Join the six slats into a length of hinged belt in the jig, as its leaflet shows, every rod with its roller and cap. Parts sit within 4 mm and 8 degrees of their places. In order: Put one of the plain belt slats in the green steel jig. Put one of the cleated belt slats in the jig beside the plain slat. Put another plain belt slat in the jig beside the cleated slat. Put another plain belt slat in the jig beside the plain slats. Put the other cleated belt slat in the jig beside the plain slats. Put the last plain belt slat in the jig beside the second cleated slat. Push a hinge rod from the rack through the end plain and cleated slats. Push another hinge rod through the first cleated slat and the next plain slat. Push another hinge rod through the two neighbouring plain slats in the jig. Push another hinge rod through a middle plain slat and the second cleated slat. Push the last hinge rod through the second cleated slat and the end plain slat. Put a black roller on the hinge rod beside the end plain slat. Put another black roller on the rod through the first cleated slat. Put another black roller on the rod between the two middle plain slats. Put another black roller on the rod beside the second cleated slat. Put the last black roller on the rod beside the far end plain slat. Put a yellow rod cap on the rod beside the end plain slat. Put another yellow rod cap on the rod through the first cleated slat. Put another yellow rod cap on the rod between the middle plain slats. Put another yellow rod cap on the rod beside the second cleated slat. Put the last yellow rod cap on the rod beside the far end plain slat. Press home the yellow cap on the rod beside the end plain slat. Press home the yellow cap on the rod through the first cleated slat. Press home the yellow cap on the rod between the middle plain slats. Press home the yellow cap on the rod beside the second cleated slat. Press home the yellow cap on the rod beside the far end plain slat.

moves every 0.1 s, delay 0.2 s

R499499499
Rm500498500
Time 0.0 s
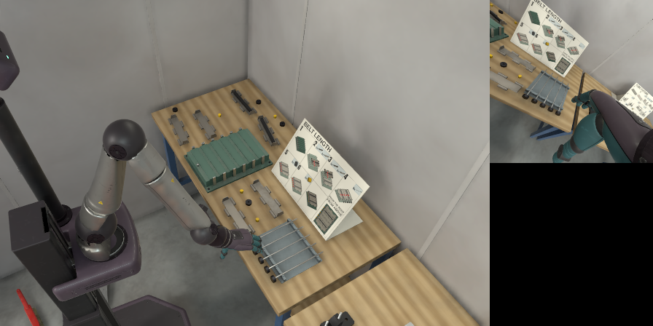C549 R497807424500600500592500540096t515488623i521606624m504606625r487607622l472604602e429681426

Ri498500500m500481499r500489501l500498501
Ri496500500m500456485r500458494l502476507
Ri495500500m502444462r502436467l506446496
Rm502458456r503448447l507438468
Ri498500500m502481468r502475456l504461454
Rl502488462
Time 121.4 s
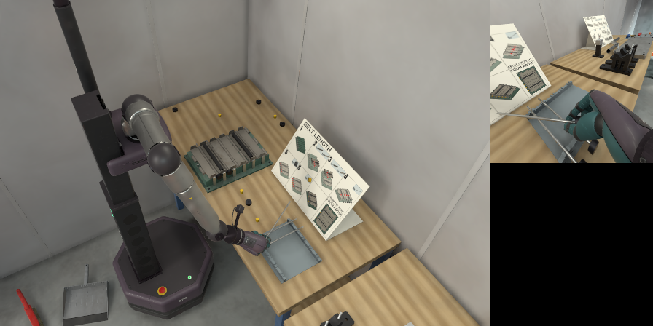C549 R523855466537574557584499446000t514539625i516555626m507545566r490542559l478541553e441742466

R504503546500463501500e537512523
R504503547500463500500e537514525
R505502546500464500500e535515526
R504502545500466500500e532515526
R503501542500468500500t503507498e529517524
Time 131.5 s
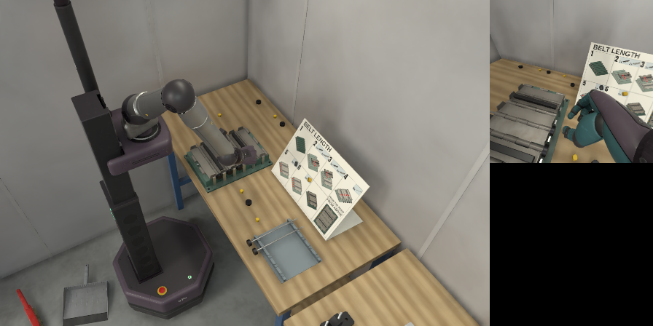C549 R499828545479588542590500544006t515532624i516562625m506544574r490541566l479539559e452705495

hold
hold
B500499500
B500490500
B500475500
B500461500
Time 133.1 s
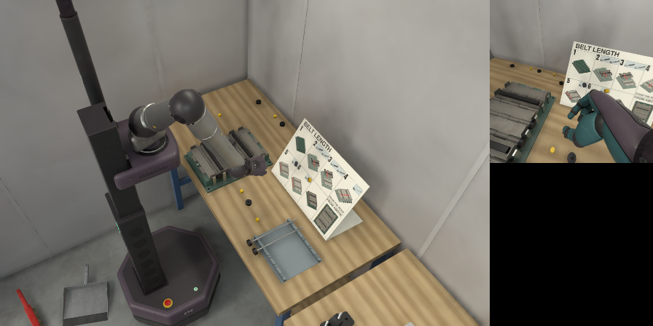C549 R509826528479588542590500544006t515532624i516562625m506544574r490541566l479539559e460703480

hold
hold
R499504500e500505500
R499513500e500513500
R499523500e501523499
R499529500e502529498
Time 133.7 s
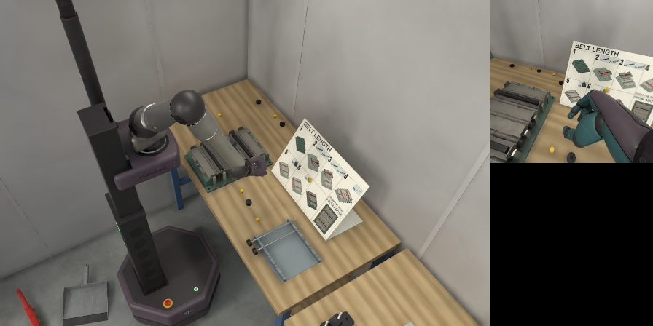C549 R509826528479588542590500544006t515532624i516562625m506544574r490541566l479539559e460703480

R499530500e502530498
R499527500e500527499
R499520500e497521503
Re497511503
hold
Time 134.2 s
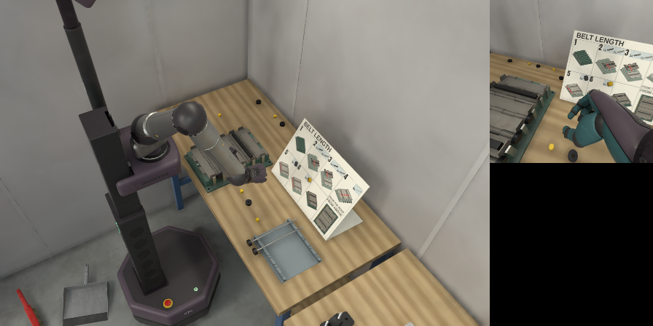C549 R509838528479588542590500544006t515532624i516562625m506544574r490541566l479539559e461714479

hold
hold
R499500500
hold
hold
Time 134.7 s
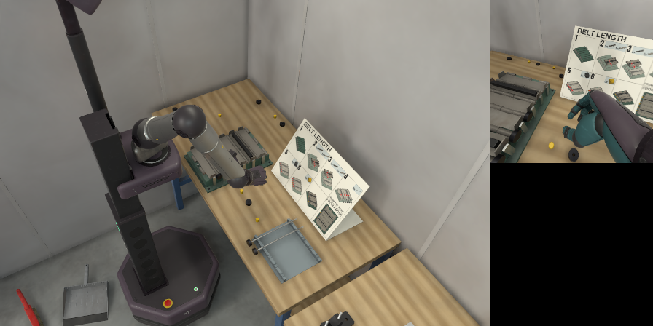C549 R509840528479588542590500544006t515532624i516562625m506544574r490541566l479539559e460717480

R499501491500505500500
R500504480500512500500
R502507462500523500500
R504510448501533499500e467514458
R504512437501539499500e460518453
R503514433501541500500e465516461
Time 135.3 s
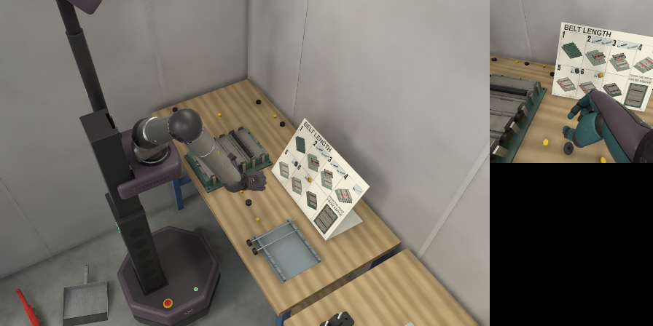C549 R510842520486588545596500529006t515532624i516562625m506544574r490541566l479539559e457718477

R502514433500541500500
R503514434500542500500
R504515434499542500500
R505514433499542500500
R505513435499541500500
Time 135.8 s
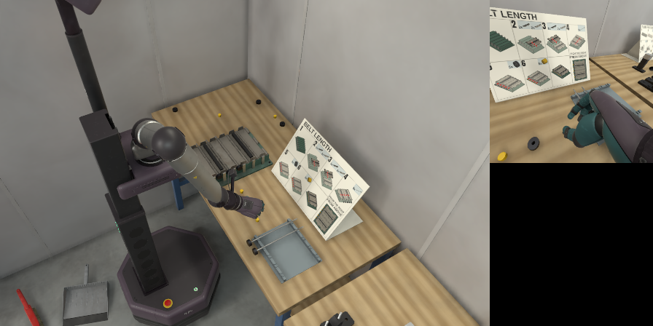C549 R512847493514587547596500471006t515532624i516562625m506544574r490541566l479539559e446723464

R505512438499539500500
R504511446499535500500
R504509455499530500500
R503507466499523500500
R503504476499516499500
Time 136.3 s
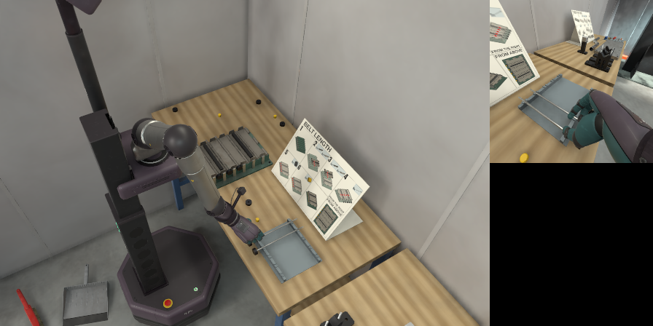C549 R515853467536587532566501425006t515532624i516562625m506544574r490541566l479539559e454724467

R502502486499510499500
R501500493
hold
hold
hold
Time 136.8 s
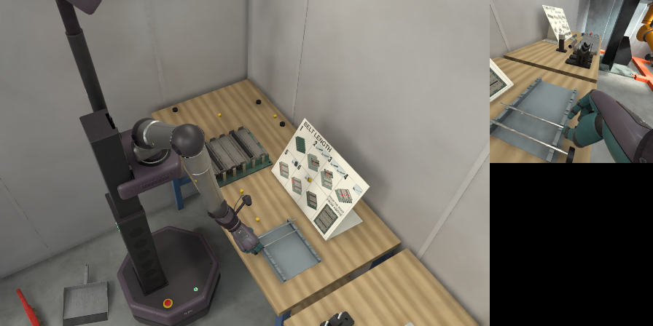C549 R516855458542587524550500413006t515532624i516562625m506544574r490541566l479539559e459726470

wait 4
R499503501
R499507501
R499514501
R500519500
R500523500
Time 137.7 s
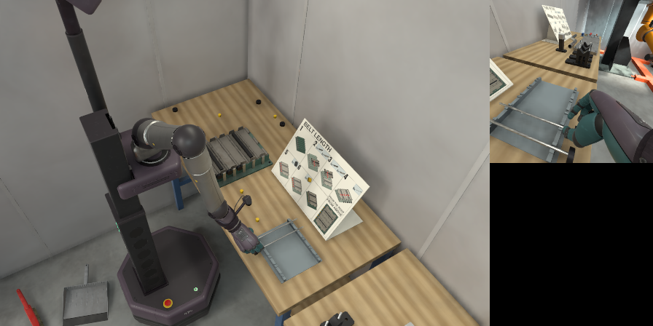C549 R516856458542587524550500413006t515532624i516562625m506544574r490541566l479539559e460727470

R500522500t500504500i500496500
R499518501
R499513501t500504500i500496500
Rt500504500i500496500
Rt500504500i500496500
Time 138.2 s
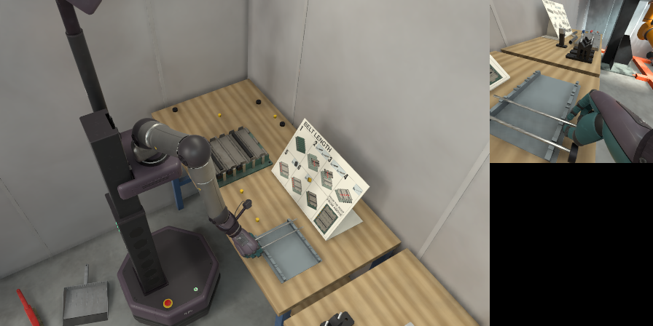C549 R516865458542587524550500413001t515535624i516559625m506544574r490541566l479539559e463734467

Ri500496500
Rt500504500i501495500
Rt500501499i500498499
Rt501504498i501496498m500500498r500500499l500500499
R499499500501500499500m500500497r500500497l500500497
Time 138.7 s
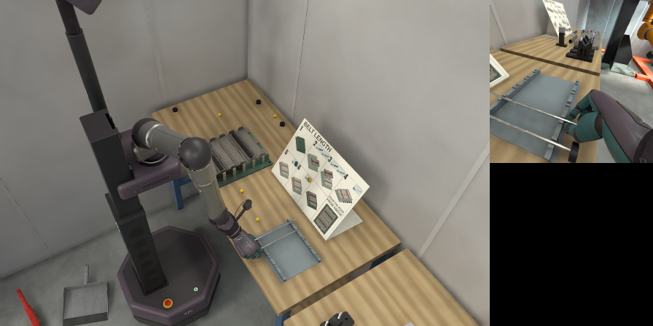C549 R516866458542587524550500413000t515538625i516555626m506544574r490541566l479539559e464736466

R498498500503500496500t501505499i501495499m500500497
R497497499505500492500m500500497r500500497
R497496499507500488500m500500497r499501498l500501498
R497493499508500486500t500504499
R497488499508500486500
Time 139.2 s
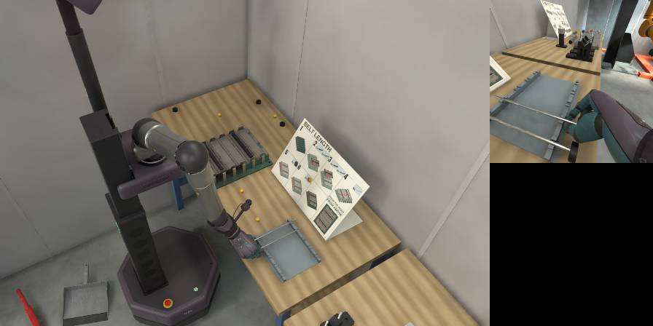C549 R516866458547584527550500413000t515539624i516555626m506544570r491541562l478539556e462737463

R498481501506499489500
R499474503504498494500
R503474509501493497500t501506499i501494498m500500499r500500499l501500499
R507479516500486499500t501506498r500500498
R511487526500477499500m500500498
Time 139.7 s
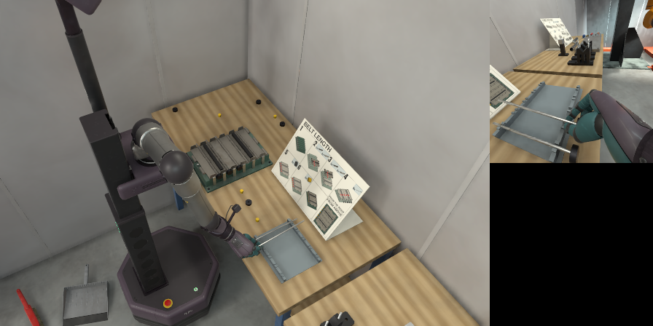C549 R516859459558574535551500414000t515538624i516554626m506544569r490541561l478540555e450739455

R514495534500470500500t501506498l500500499
R516499539500466500500
R517501541500464500500
R517502541500464500500
R517502541499463500500
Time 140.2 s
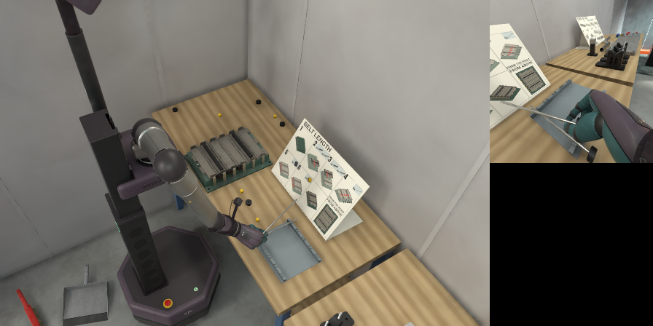C549 R521855471542573553578500438000t515539624i517554626m506544566r490541560l478540554e446737454

R517503542499463500500
R517503544500463500500
R518503544500463500500
R517503545500463500500
R516502543499465500500
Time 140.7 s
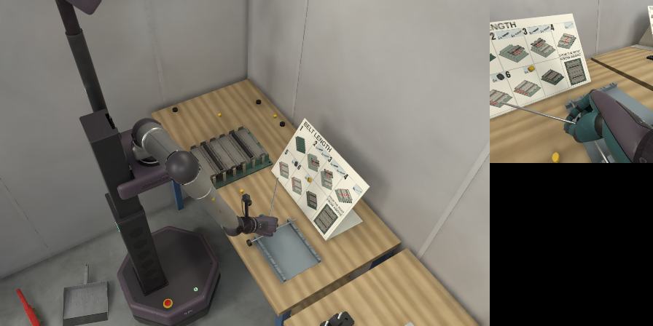C549 R528856489510574567599499485000t515539624i517554626m506544566r490541559l478540554e455741457

R515502542499467501500
R514501537500470501500e536515530
R512501532500474500500
R509501525500479500500
R506500518500485500500
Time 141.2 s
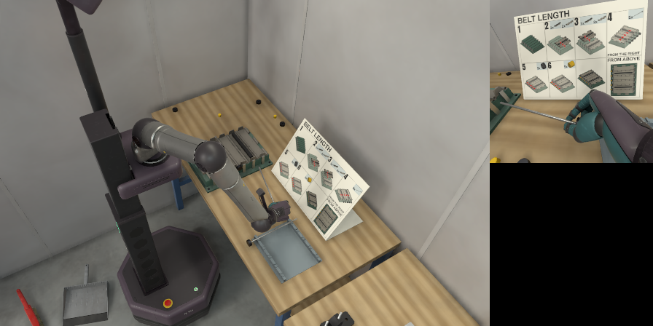C549 R534857506477574563594500534000t515539624i517554626m506544566r490541559l478540554e474745471

R503499512500491500500
R501499506
hold
hold
hold
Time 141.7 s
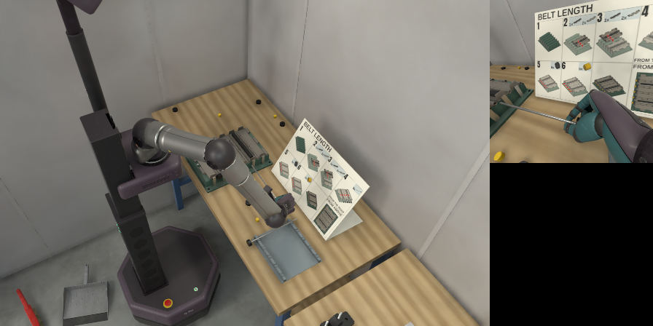C549 R536858512467574558587500550000t515539624i517554626m506544566r490541559l478540554e481749477

R499498503499499499500
R499496506498497498500
R498496507497497498500
R498496507
R497498505
R497498504
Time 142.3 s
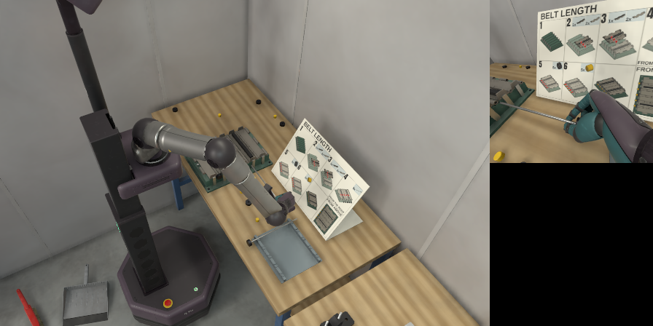C549 R536857513466576556586500552000t515539624i517554626m506544566r490541559l478540554e481748478

hold
hold
R499499501
hold
hold
hold
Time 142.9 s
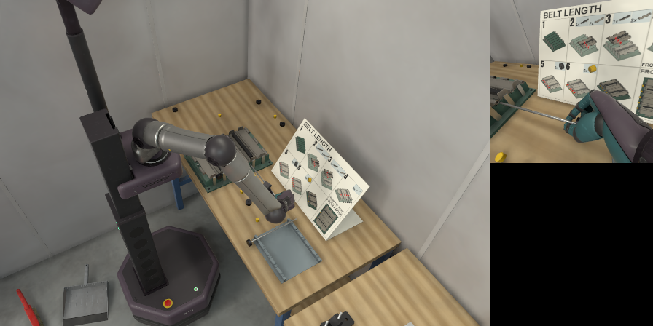C549 R535857515466576555585500552000t515539624i517554626m506544566r490541559l478540554e482747479

hold
R498499501
R497499502
R496499504
R496499506
R495500507
R495501508
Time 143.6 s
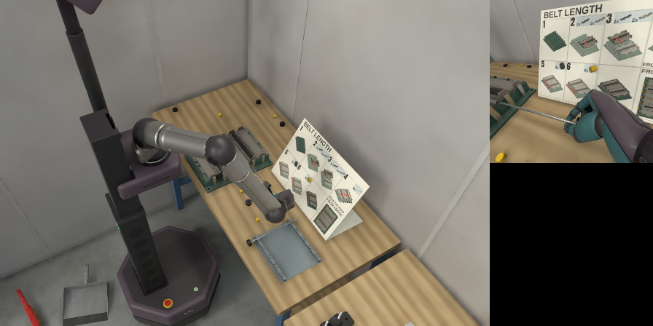C549 R535857515466576555585500552000t515539624i517554626m506544566r490541559l478540554e481747479

R496501507
R497502507
R497502507
R496502507
R496501506t502506498r500501499
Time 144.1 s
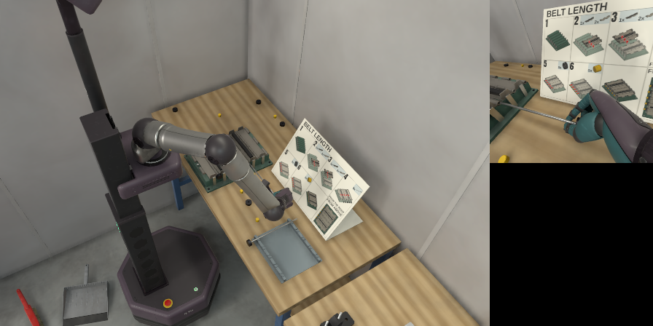C549 R534858518466577555585500552000t515539624i517554626m506544566r490541559l478540554e482747480

R496500505
R497499503e498499498
Re498500497
hold
hold
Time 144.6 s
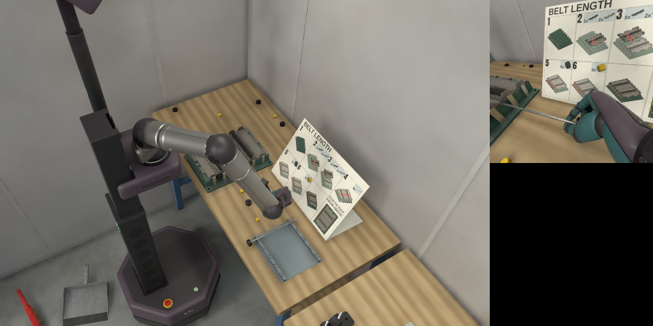C549 R533859520466576555585500552000t516539624i517554626m506544566r490542559l478540554e482747480

hold
R496499505499500500500
R491498512499500499500
R486498521497500498500
R481498528497500498500
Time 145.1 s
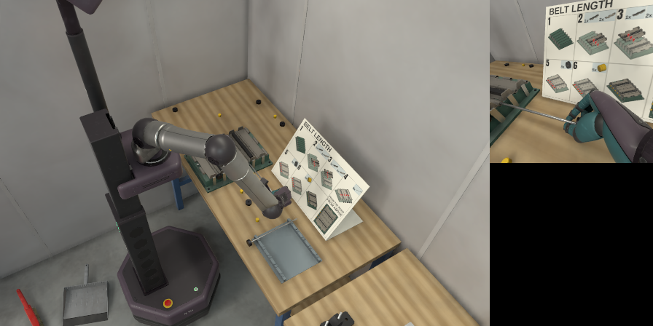C549 R532859521466577555585501552000t516539624i517554626m506544566r490542559l478540554e482747479

R479497532496500497500e495485503
R478498534496500497500e494487501
R478497534495500497500e493488499
R477498534495500497500
R477498534495500497500
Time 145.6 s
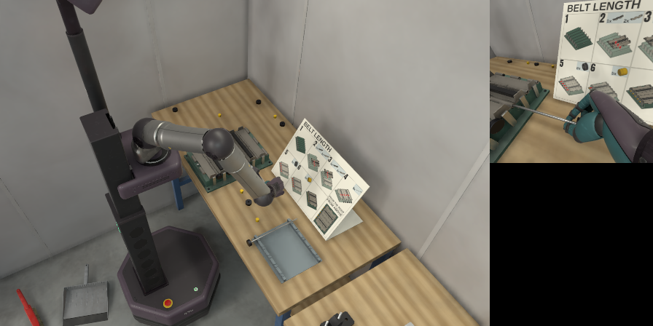C549 R525858533469581551586500552000t516539624i517554626m506544566r490542559l478540554e480741481

R478498534496500497500
R478498534496499497500e495500493
R478497534496500498500e494505488
R478498534496500497500
R478498534496500497500t500504499i500496498
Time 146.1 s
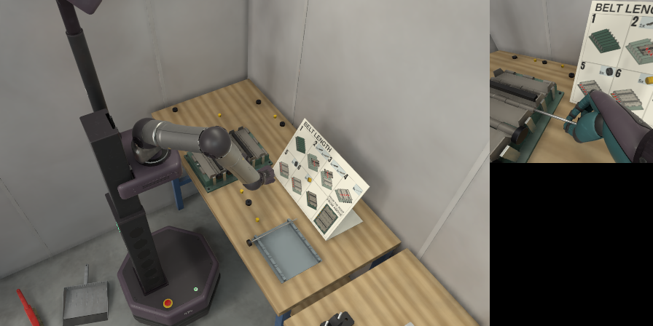C549 R517858547472585545585500552000t516539624i517554626m506544566r490542559l478540554e478738480

R480499529496500498500t500502500i500499500
R485498522497500499500t500499500i500502500
R491498512498500499500t500497500i500504500
Rt501495500i500504500
hold
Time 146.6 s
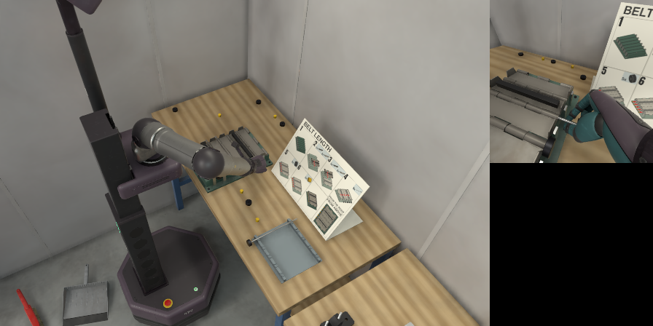C549 R509858559475588540586501552000t516538624i516555626m506544566r490542559l478540554e473749467

R499499501t500499500i499503500m500500502r500499501l500500501
Rt499500500r500500502l500500502
Rt499500500i499502500m500500502r500500502l500500503
Rt499499500m500500502r500500502l500500503
R499497499m500500502r500500502
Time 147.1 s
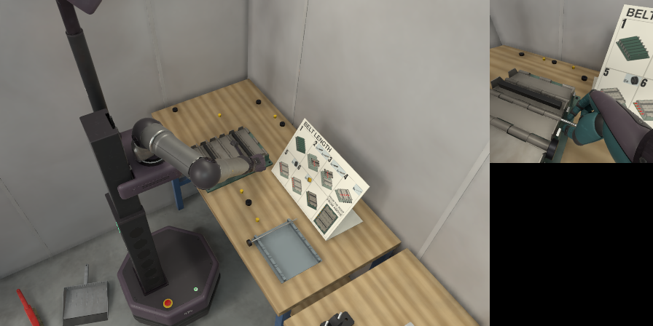C549 R509858559475588540585500552002t516534624i516559625m506544568r490542560l478540555e470756462

R499492499m500500502r500500502l500500502
R500486497m500500502r500500502
R501479494m500500502r500500502l501500501
R504479487m500500502r500500502
R508484479m500500502l501499501
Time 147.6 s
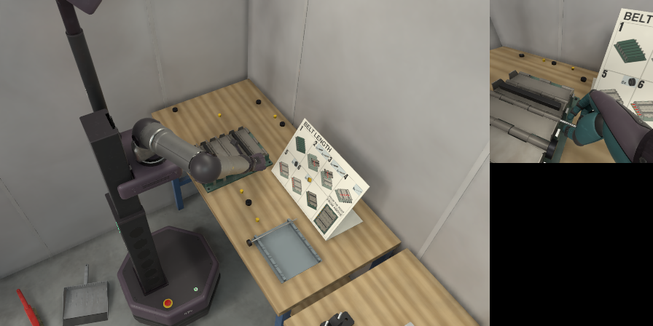C549 R509855559475588540586500552003t515533624i515560626m506544571r490542563l478540558e471751464

R509496474m500500502r500499501
R507509475r500499501
R502516484e504511496
R497518495r500499501e504521488
R492514506e501523483
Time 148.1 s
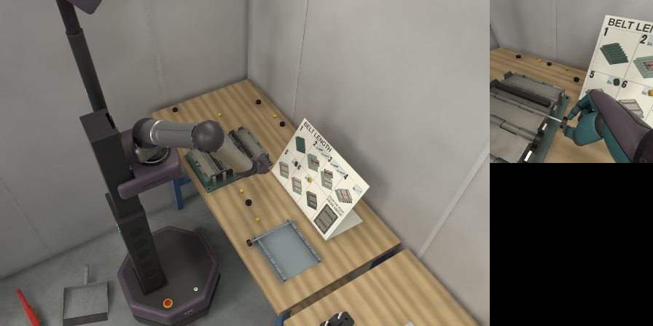C549 R512852550475588540586500552003t515533624i515560626m506544574r490541565l479539559e473732479

R489508514e498523480
R488503517e494524477
R490500516e492524476
R491500513e490528474
R492499511e487533470
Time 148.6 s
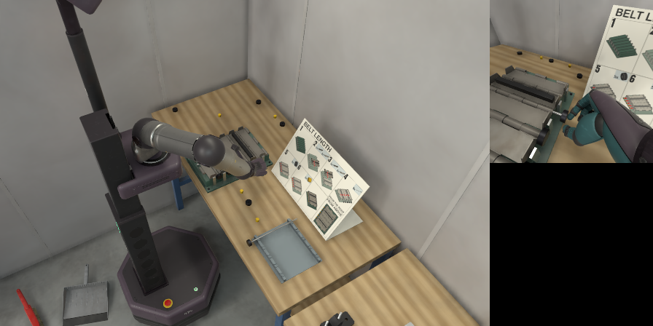C549 R509857553475588540585500552003t515533624i515560626m506544574r490540566l479539559e474741473

R493499510e486533471
R494498508e488529478
R496499505e492519486
Re496510493
hold
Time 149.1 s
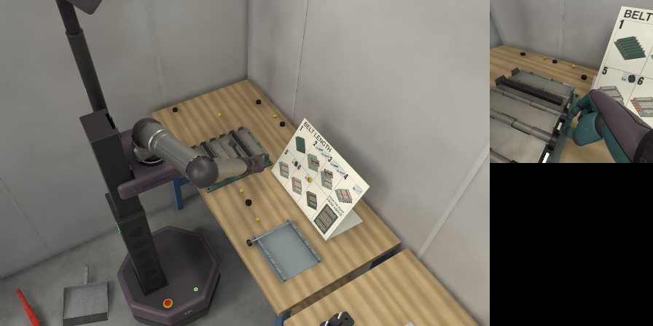C549 R507857557475588540585501552003t515533624i515560626m506544574r490540566l479539559e469753462

hold
hold
R500497498t500498500i500502500
R504494490e517449538
R509491476500502500500i500502499
R513489461500506500500i500501500
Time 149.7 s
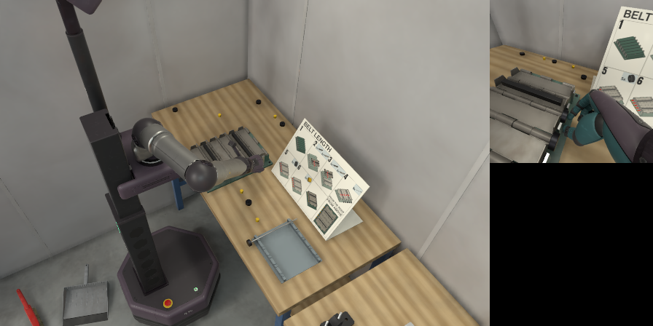C549 R507857557475588540586501552004t515533624i515561626m506544574r490540566l479539559e468755460

R510491444500512500500
R504495432501517500500e466484478
R500499424501522500500
R498500422500525500500
R498500425500527500500
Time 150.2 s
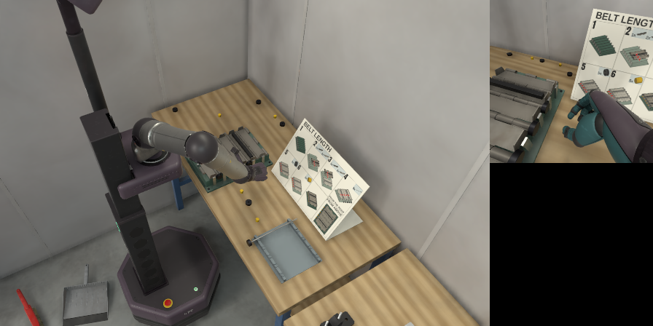C549 R511854541480588542591500542006t515532624i516563626m506544574r490540566l479539559e467735469

R498501429500529500500e456498474
R497501434500531500500e470491488
R497501438500534500500
R497501443500537500500
R498501445500540500500
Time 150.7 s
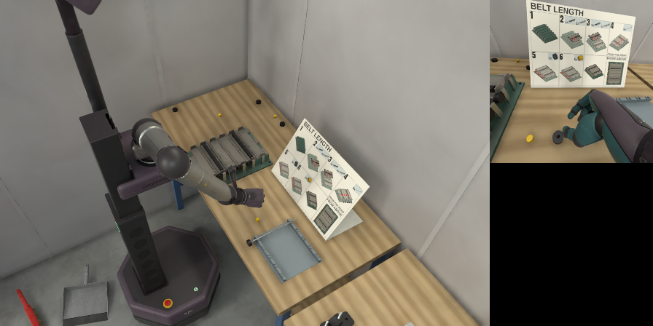C549 R511854510498588548600500504006t515532624i516562626m506544574r490540566l479539559e447735456

R498501447499541500500
R498501449499541500500
R497501452499539500500
R497500456499537500500
R498500462499533500500
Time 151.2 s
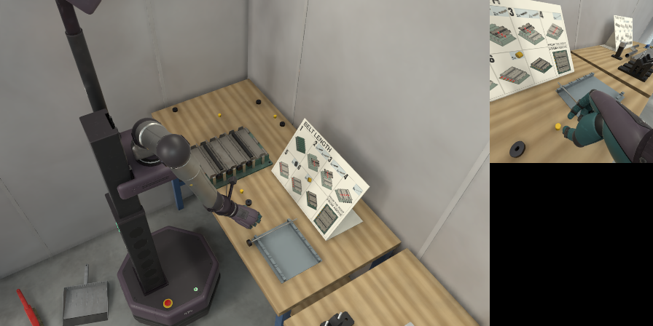C549 R511854487524587543587501451006t515532624i516562626m506544574r490540566l479539559e450728462

R498500469500528500500
R499500477500521500500
R500499484500515500500
hold
R500499497
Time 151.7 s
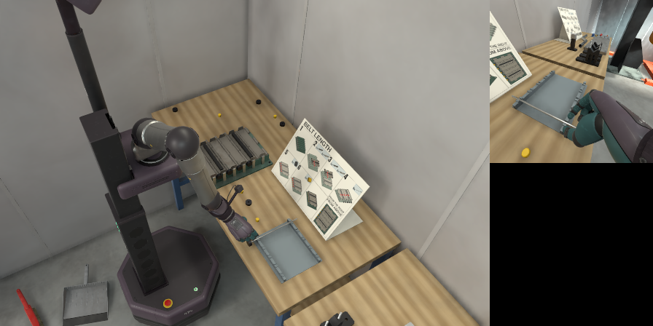C549 R510855470540587528556500417006t515532624i516562626m506544574r490540566l479539559e455726467

hold
hold
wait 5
R500503500500501500500
R500508500
R500515501
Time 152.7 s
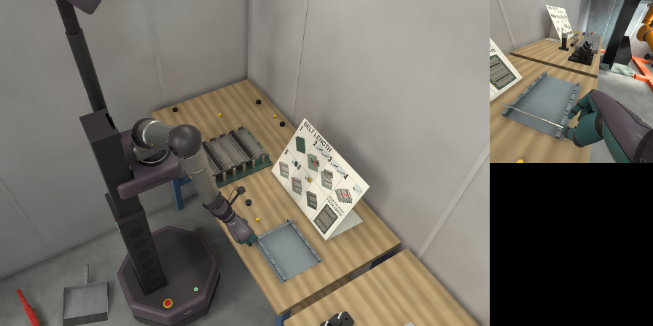C549 R511855468542588525550500414006t515532624i516562626m506544574r490540566l479539559e457725469

R499520501
R499522501
R499522501t500505500i500495500
R499518501
R499513500t500505500i500494500
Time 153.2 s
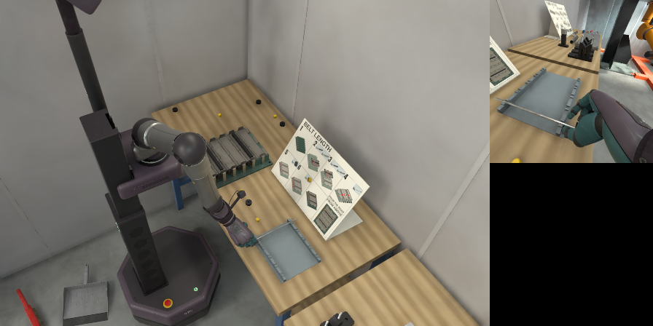C549 R511861468542588524550500413006t515532624i516562626m506544574r490540566l479539559e460731466

R499507500t500505500i501494500
Rt500504500i501494500
Rt500504500i501494499
Rt500501500i500496499
Rt500505498i501493497m500500499r500500498l500500499
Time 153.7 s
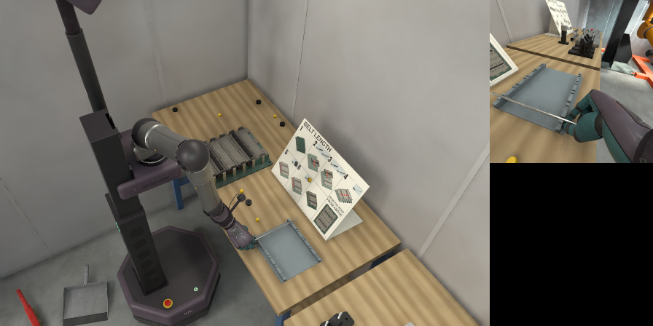C549 R511866468542588524550500413000t515538625i516555626m506544574r490540566l479539559e462737464

Rt500506497m500500497r500500497l500500497
R499499501501500498500t501508498i502492498
R498498500502500495500t501507498i501492498m500500497r500500497
R498497500504500491500m500500497r500500497l501501498
R497496499507500487500m500500497l501501498
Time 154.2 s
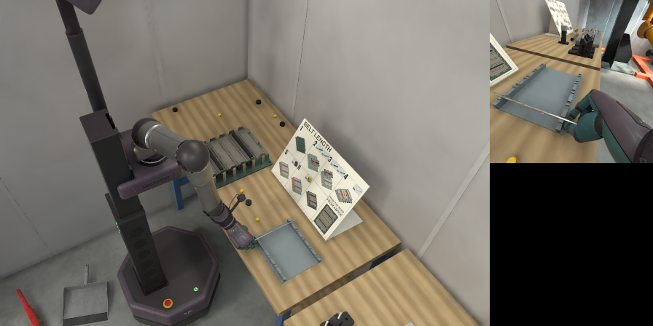C549 R511866468542587525550500413000t515540624i517554626m506544571r490540563l478539557e462737464

R497492500508500486500m500500497r500501498e467516471
R497487499508500487500
R499480501506499490500
R500475502504498493500i501493498m500500499r500501499l500500499
R505474508502493497500
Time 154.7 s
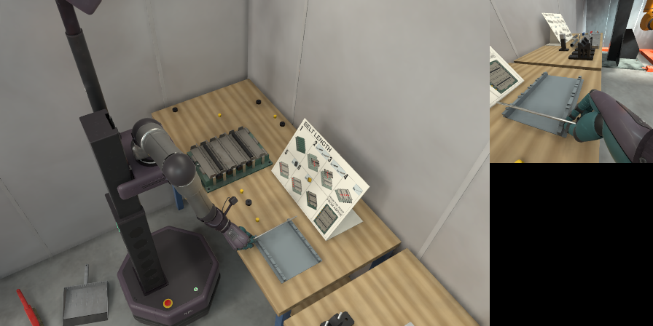C549 R511863468556576532550500413000t515539624i516553626m506544567r490541560l479540555e452742455

R511480516500486499500
R519487525500477500500
R526495532500470499500
R529499536500466499500
R530502538500464500500
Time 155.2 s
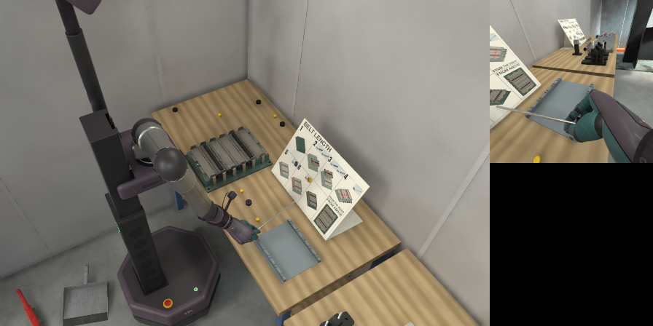C549 R515855474552573544564500423000t515538625i516553626m506544566r490541559l479540554e447736455

R530502539500463500500
R530502539499463500500e511520496
R530502538499464500500e530514510
R531503539499464500500
R531503541499464500500
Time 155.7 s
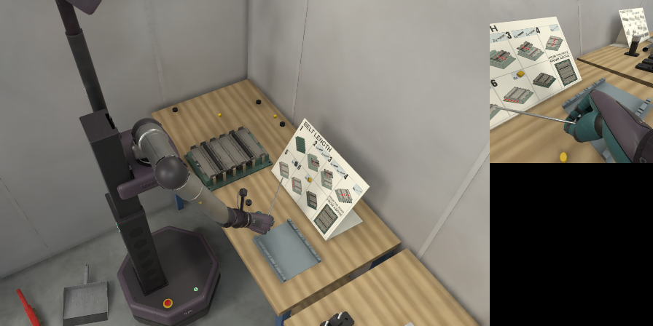C549 R527855490524573564594499465000t515538625i516553626m506544566r490541559l479540554e447742452

R530503542499463500500
R529502541500464500500
R527502539500466501500
R524501536500470501500t503508498i501494498e542520538
R520501531499474500500
